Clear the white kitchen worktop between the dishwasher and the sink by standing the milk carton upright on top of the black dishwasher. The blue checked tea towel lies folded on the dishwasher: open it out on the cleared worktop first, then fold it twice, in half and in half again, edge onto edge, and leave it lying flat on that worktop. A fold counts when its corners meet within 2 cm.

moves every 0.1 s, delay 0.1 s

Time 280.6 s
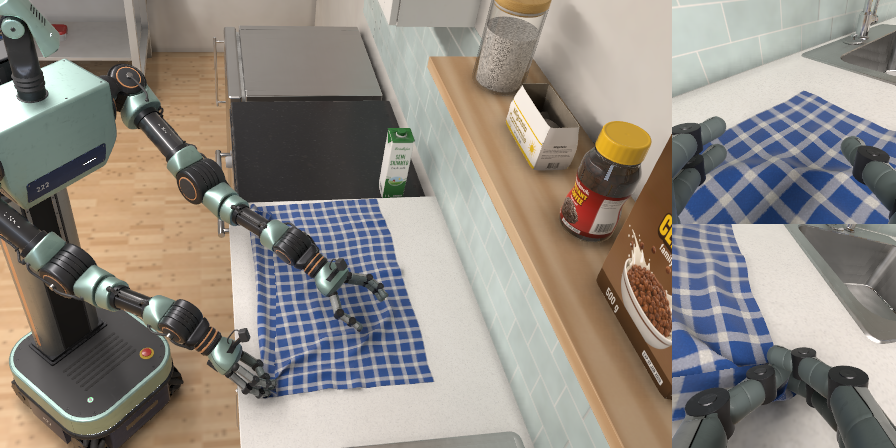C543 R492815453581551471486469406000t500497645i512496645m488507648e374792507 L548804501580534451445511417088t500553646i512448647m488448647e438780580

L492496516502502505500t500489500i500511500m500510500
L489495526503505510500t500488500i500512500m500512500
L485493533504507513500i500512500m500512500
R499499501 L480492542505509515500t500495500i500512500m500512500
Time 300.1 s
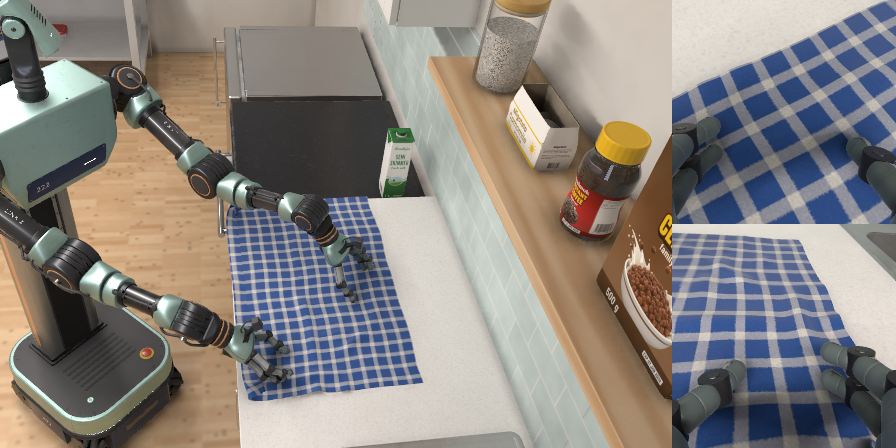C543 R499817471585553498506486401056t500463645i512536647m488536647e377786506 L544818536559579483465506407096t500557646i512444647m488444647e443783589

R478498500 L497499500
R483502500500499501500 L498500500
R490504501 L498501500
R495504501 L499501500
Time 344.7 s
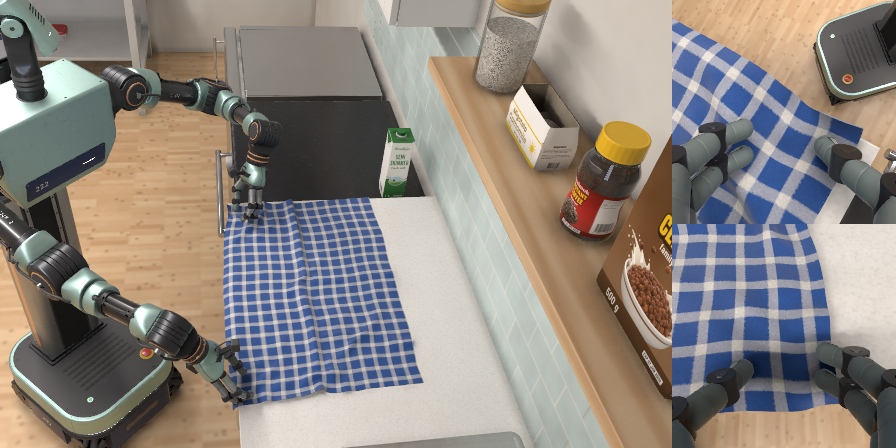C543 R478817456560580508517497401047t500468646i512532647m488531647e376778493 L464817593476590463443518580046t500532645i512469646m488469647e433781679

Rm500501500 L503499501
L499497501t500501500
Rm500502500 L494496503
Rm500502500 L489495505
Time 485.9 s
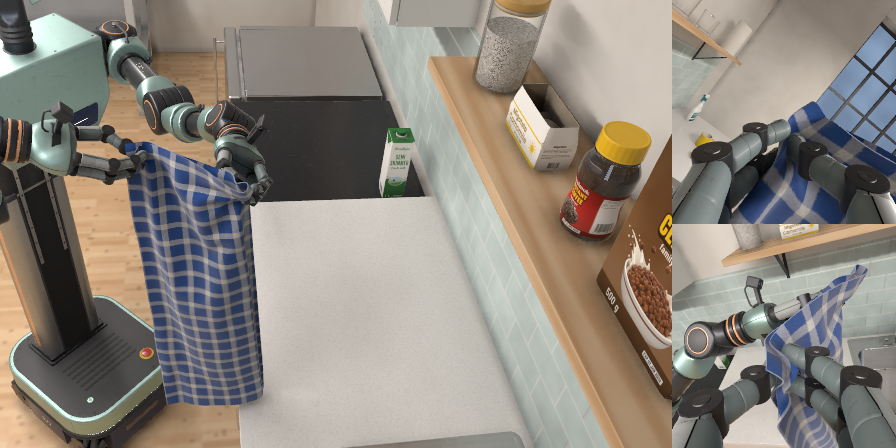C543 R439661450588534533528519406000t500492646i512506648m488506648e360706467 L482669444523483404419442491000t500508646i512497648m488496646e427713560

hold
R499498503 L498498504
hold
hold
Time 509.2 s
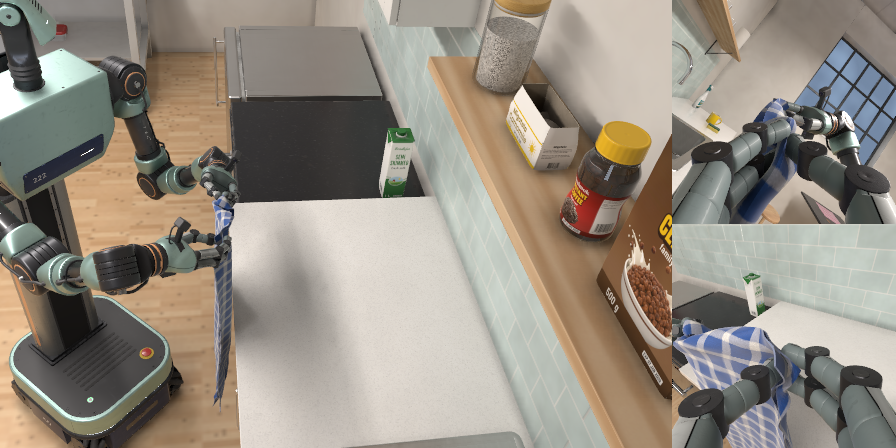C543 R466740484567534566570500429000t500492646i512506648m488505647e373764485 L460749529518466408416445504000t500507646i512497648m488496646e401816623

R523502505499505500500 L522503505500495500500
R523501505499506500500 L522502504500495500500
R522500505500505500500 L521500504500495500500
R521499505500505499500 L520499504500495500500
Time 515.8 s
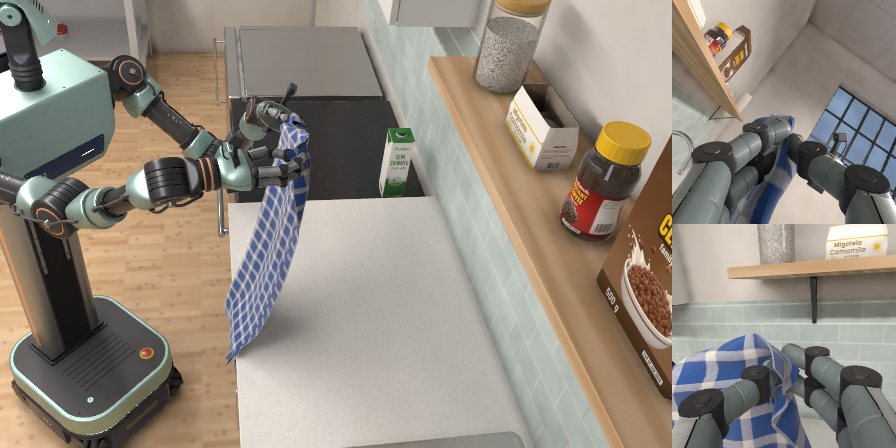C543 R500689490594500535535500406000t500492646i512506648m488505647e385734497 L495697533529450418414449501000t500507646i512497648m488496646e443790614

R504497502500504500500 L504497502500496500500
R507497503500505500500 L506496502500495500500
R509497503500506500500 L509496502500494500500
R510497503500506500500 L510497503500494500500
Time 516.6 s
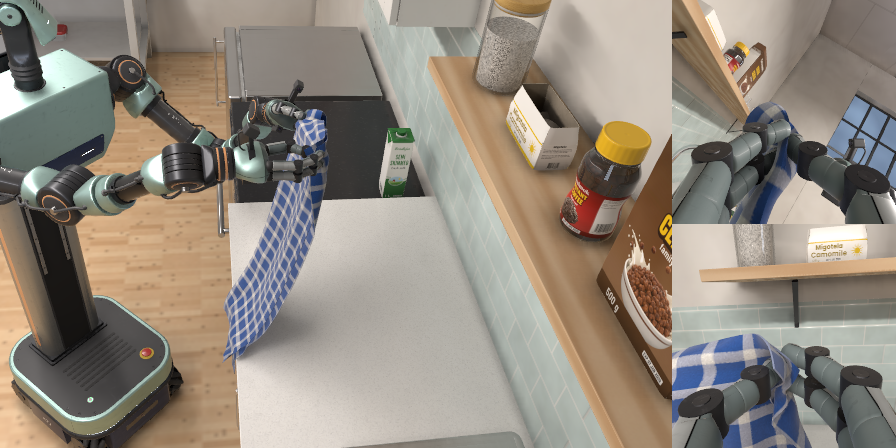C543 R509688492598500521521500402000t500492646i512506648m488505647e387729503 L503696535538450422414449491000t500507646i512497648m488496646e444788612

R504499502500504500500 L504499502
R501499501500503500500 L502499501
R498499500
hold
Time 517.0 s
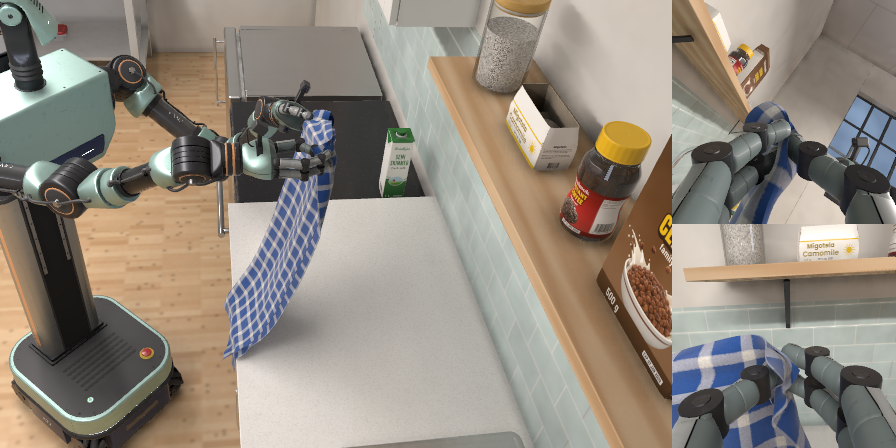C543 R512688492599500515515500401000t500492646i512506648m488505647e388727505 L506696535538450422414449491000t500507646i512497648m488496646e445787613

hold
hold
hold
hold
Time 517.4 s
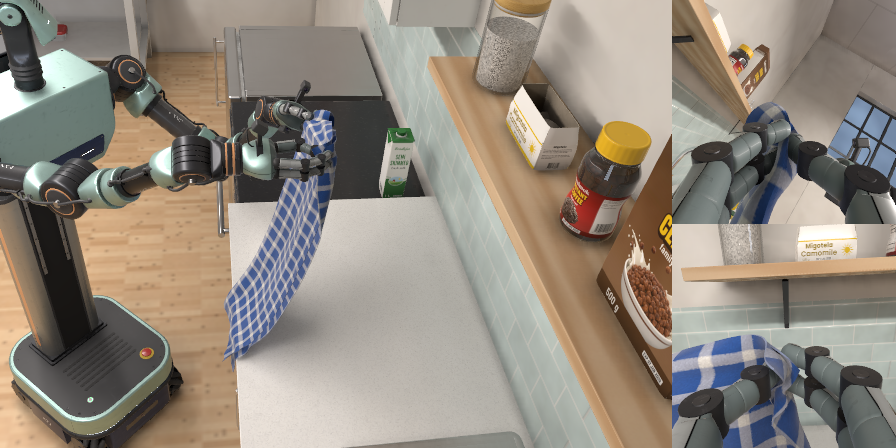C543 R512688492599500515515500401000t500492646i512506648m488505647e388728506 L506696535538450422414449491000t500507646i512497648m488496646e445787613

hold
hold
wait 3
R498501500 L498501500
R499504500 L499504500
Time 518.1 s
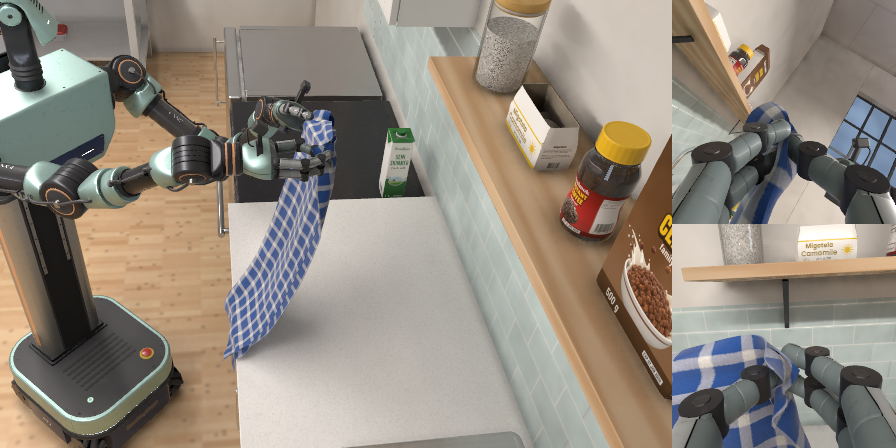C543 R512688492599500515515500401000t500492646i512506648m488505647e388728506 L506696535538450422414449491000t500507646i512497648m488496646e445787613

R501509500 L501508500
R502513499 L502512500
R503517499 L503516500
R503519500 L504518500500499500500
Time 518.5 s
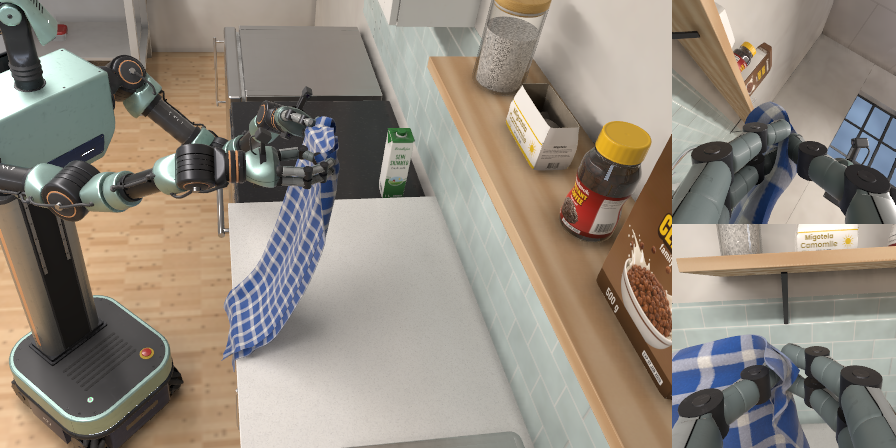C543 R513693492599500515515500401000t500492646i512506648m488505647e388730506 L507701535538450422414449491000t500507646i512497648m488496646e444788614

R503521500 L503520500500498500500
R503521499 L502521499500497500500
R503522499 L502520499500496499500
R502522499 L501520499500495499500
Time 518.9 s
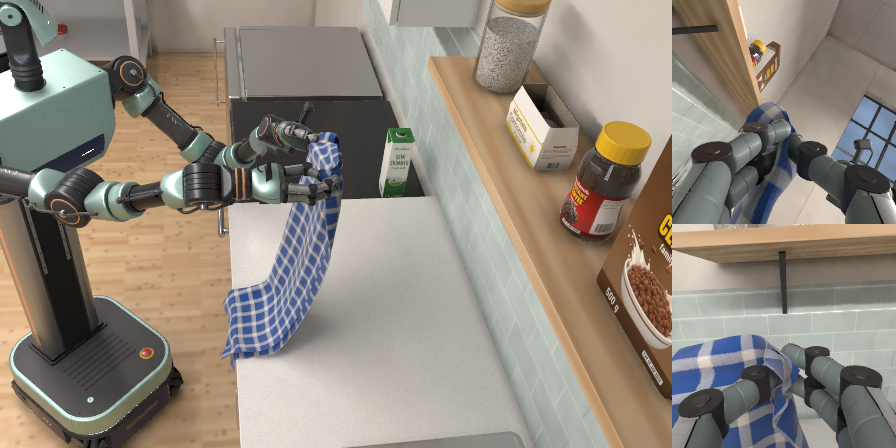C543 R516703492599500515515500401000t500492646i512506648m488505647e389734506 L510710535541450423415449488000t500507646i512497648m488496646e441793616

R501523499 L501521499500494500500
R501521499 L500520499500494500500
R500522499 L499520499500494500500
R499521500 L499520499500494500500
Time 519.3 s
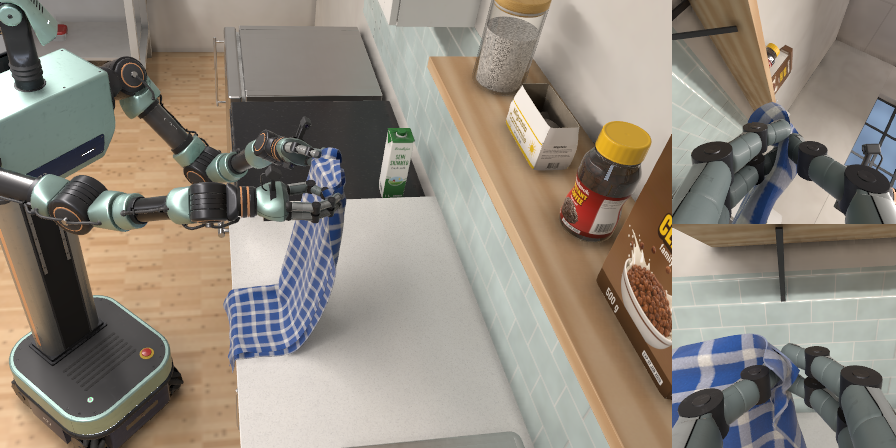C543 R518713491599500515515500401000t500492646i512506648m488505647e389740507 L511720534547450427416450480000t500507646i512497648m488496646e435798615

R499522500 L498521498500494500500
R498520499 L498520499501495500500
R498520499 L498519500501496501500
R498519500 L498519500501497501500
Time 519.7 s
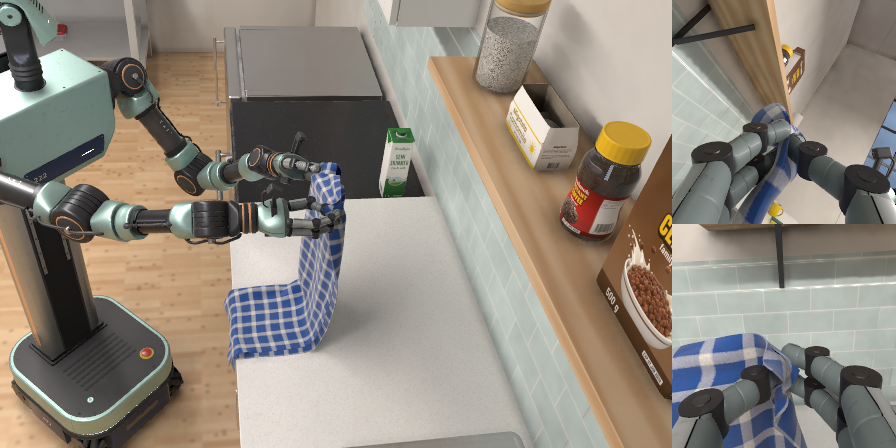C543 R519723491599500515515500401000t500492646i512506648m488505647e389746507 L512730534553451431418449473000t500508646i512497648m488496646e429803614

R498518500 L498517500502499502500
R497517500 L498517500504501503500
R497517500 L498515501504503503500
R497516500 L498516501504503503500
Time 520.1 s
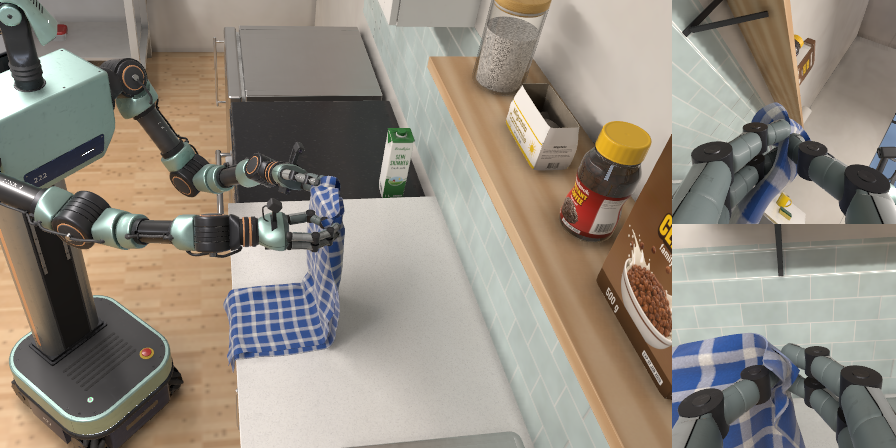C543 R519732491599500515515500401000t500492646i512506648m488505647e388751508 L512738534555455430420448470000t500508646i512497648m488496646e425805616

R498516500 L499516501504503503500
R497515500 L498515500504503503500
R497515500 L498514500504503503500
R497512500 L498511501504503502500
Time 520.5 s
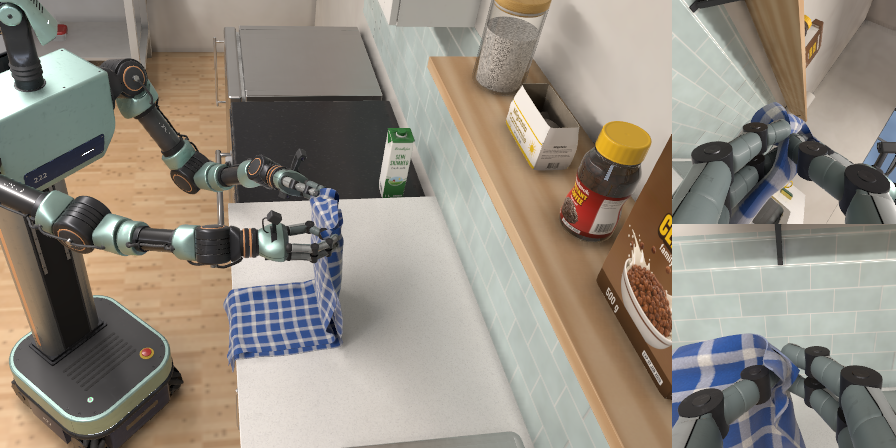C543 R519740491599500515515500401000t500492646i512506648m488505647e388756508 L512746534554462425421446471000t500507646i512497648m488496646e425806620

R497508500 L498507501503502501500
R497504500 L498504500
R497501500 L498501500501501501500
hold
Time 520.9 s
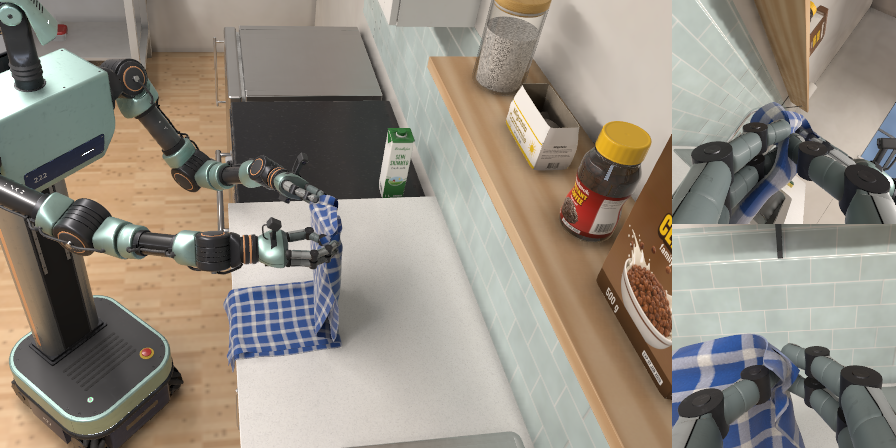C543 R519743491599500515515500401000t500492646i512506648m488505647e387758509 L512749534553466422422445471000t500507646i512497648m488496646e425806622

L498498501500500500500
hold
hold
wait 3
R497500500 L499500500
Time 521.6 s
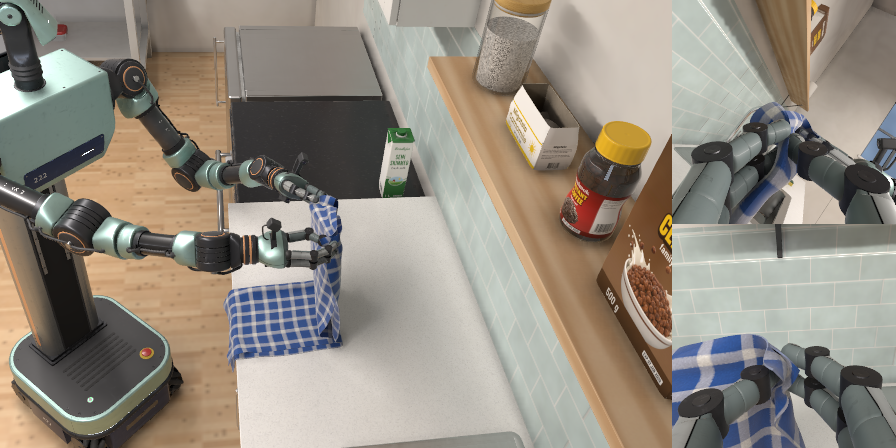C543 R519743491599500515515500401000t500492646i512506648m488505647e387758509 L512749534553466422422445471000t500507646i512497648m488496646e425806623

R497502500 L500502501
R498505500 L502505501
R498507500 L504508501
R498509500 L505509501
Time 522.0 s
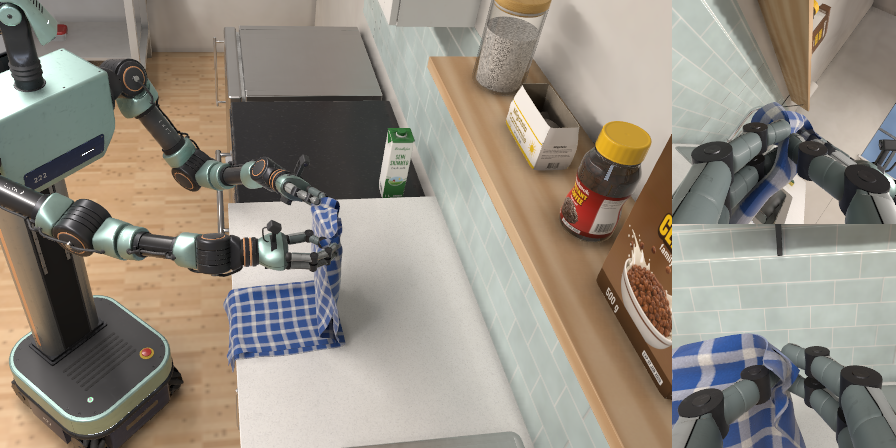C543 R519745491599500515515500401000t500492646i512506648m488505647e387758509 L513752534553466422422445471000t500507646i512497648m488496646e425806623

R498511500 L505510501
R497510500 L505510502
R497508500 L504508502
R497506501 L502506501
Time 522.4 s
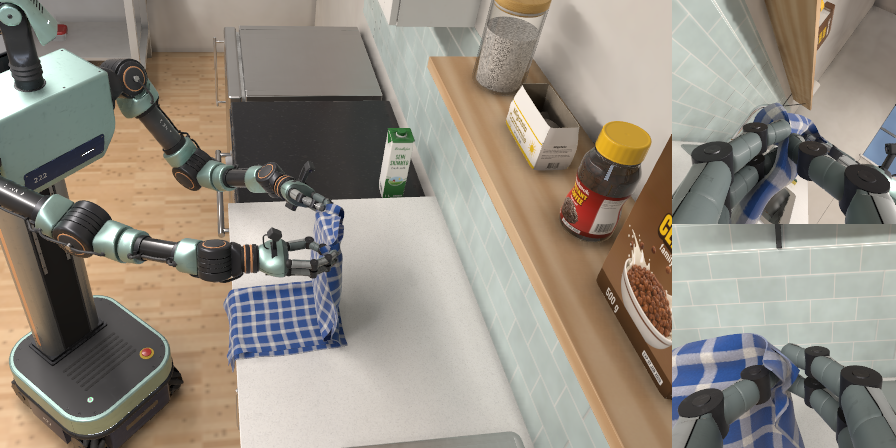C543 R520750490599500515515500401000t500492646i512506648m488505647e387759509 L517756534553466422422445471000t500507646i512497648m488496646e426806623

R497503501 L501503500
hold
L498499500
hold
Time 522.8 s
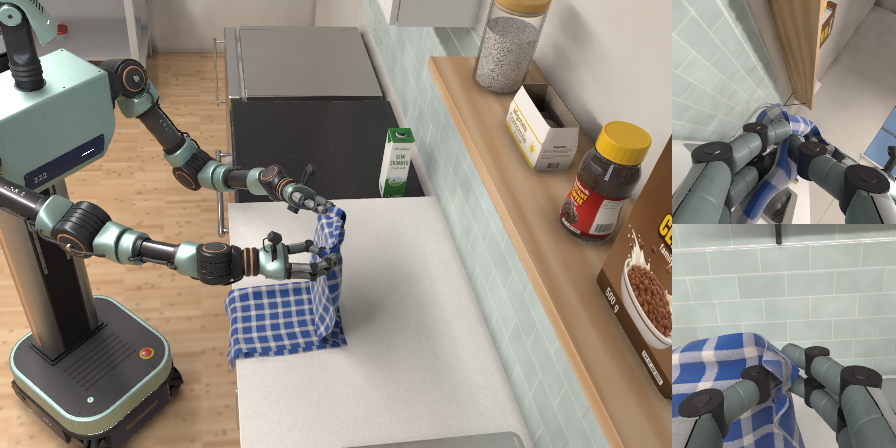C543 R520752491599500515515500401000t500492646i512506648m488505647e387760509 L518758534553466422422445471000t500507646i512497648m488496646e426806624

hold
L498498500
R497498500
hold
L498497500
hold
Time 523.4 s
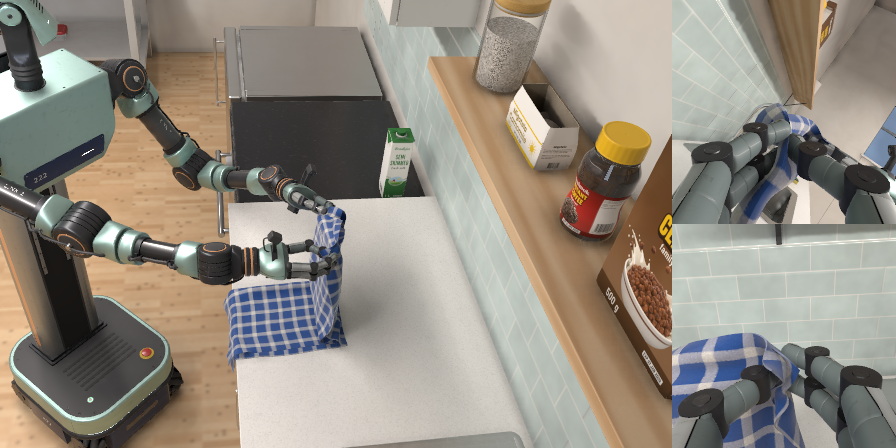C543 R520752491599500515515500401000t500492646i512506648m488505647e387759509 L518758534553466422422445471000t500507646i512497648m488496646e426806624

hold
hold
hold
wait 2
R496494500 L497494500
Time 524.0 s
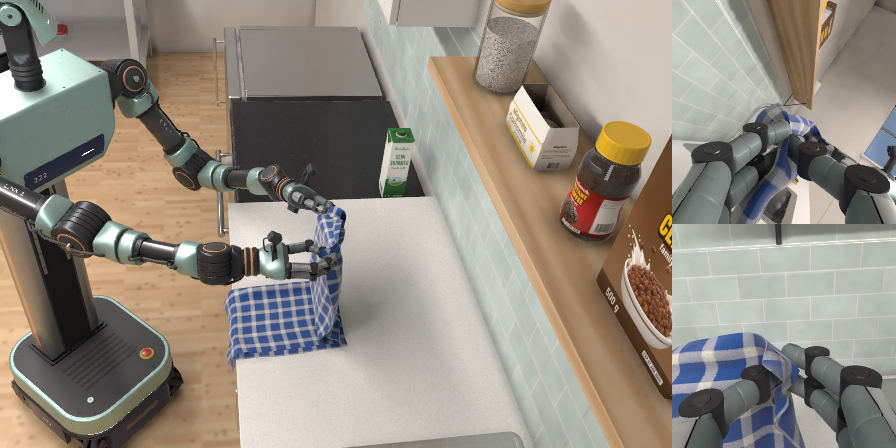C543 R520752491599500515515500401000t500492646i512506648m488505647e387760509 L518758534553466422422445471000t500507646i512497648m488496646e426806624

R496488500 L496489500500501500500
R496480501 L494481499500503500500
R495473501 L492473499500504500500
R494469500 L491468500500504500500
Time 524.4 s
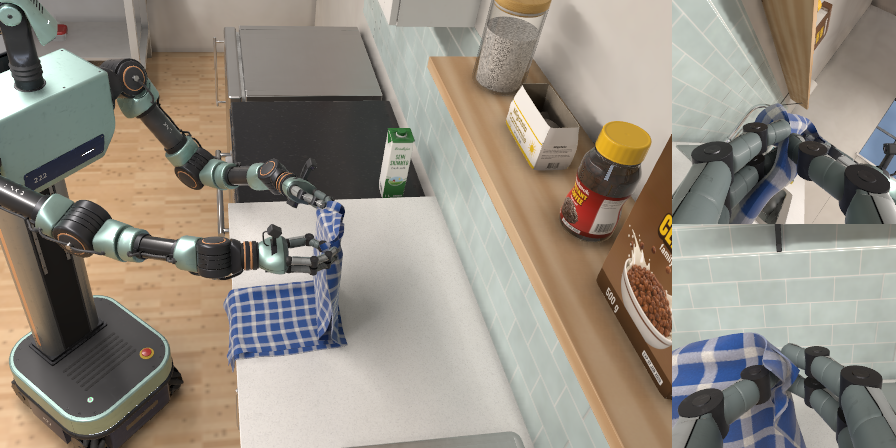C543 R520746491599500515515500401000t500492646i512506648m488505647e387759509 L516752534551466421421445473000t500507646i512497648m488496646e427805624

R494465500 L491465500500504500500
R494463500500499500500 L490464500499504499500
R493464500 L489465500499504499500
R491464499500498500500 L488464499497504498500
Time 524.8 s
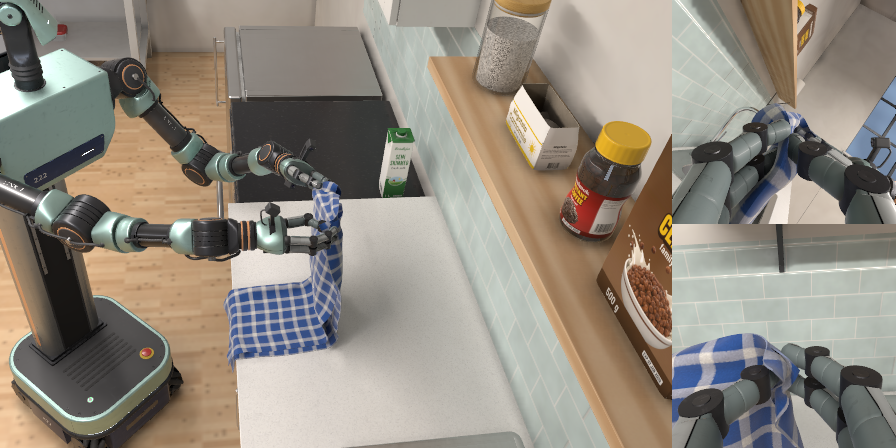C543 R518731491599500516516500401000t500492646i512506648m488505647e388754508 L513738534546465418419445478000t500507646i512497648m488496646e432801623

R490464499500497500500 L488464499495503497500
R488462499500496499500 L487463499494502497500
R487462499500496499500 L486464499494501496500
R486464498500496501500 L485465499493501496500
